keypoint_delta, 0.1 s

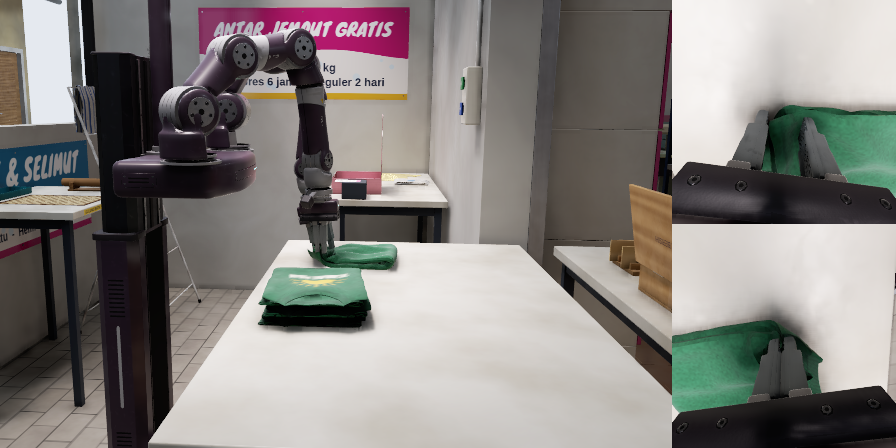R -34 352 1571, 5 100 -1, -99 5 12, 4. L -32 382 1727, 21 98 -5, 95 -21 -22, 35. Base. Camera 400, 0 18 98, 100 -1 0

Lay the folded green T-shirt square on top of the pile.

R500500500496500500505500499 L500502499501498501510499499 B500500500
